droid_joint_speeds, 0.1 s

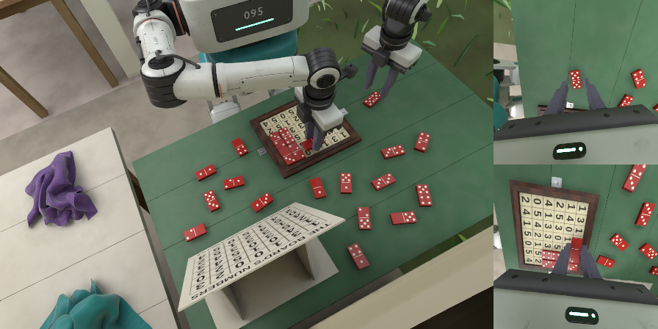R joints 105 1 -96 83 -75 87 -20, 420 63 837, 0 0 -100, 99 17 0, 26. L joints 118 74 -107 133 -77 92 -6, 319 287 832, 0 0 -100, 90 43 0, 41. Torso joints 206. Base. Camera 834 -146 1574, -48 3 -88, 27 96 -12

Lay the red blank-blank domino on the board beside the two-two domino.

[-0.06, 0.00, -0.05, 0.03, -0.06, -0.06, 0.02, 0.99, -0.10, 0.02, -0.05, 0.03, -0.12, -0.08, 0.01, 0.68, 0.000, 0.000, 0.000, 0.00]
